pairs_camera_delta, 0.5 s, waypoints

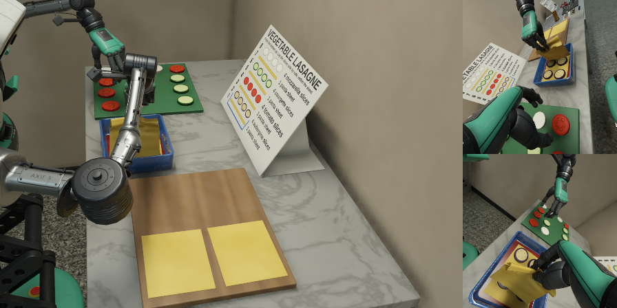R -251 -95 1230, -6 81 58, -23 -57 79, 0, tips 16 38 125, 26 47 125, 7 49 127, -10 43 56, -22 42 51. L -374 -239 1430, -5 82 57, -79 -38 48, 61, tips 15 -8 124, 24 -85 125, 6 -85 125, -10 -40 66, -21 -40 59. Base. Camera 771, 6 -82 -57

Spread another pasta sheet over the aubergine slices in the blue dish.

R: position x=+35 y=-47 z=-69 rotation rx=-0.5 ry=-0.2 rz=+0.3 grip=+1 thumb thumb_x=+3 thumb_y=+30 thumb_z=-14 index index_x=-7 index_y=-13 index_z=-6 middle middle_x=-3 middle_y=-16 middle_z=-10 ring ring_x=-1 ring_y=-1 ring_z=+0 little little_x=+0 little_y=+0 little_z=+0 | L: position x=+0 y=+0 z=-1 grip=+1 thumb thumb_x=+0 thumb_y=+1 thumb_z=+0 index index_x=+0 index_y=+0 index_z=+0 middle middle_x=+0 middle_y=+0 middle_z=+0 ring ring_x=+0 ring_y=+0 ring_z=+0 little little_x=-1 little_y=+0 little_z=-1 | base forward=+0 left=+0 turn_left=+0.0
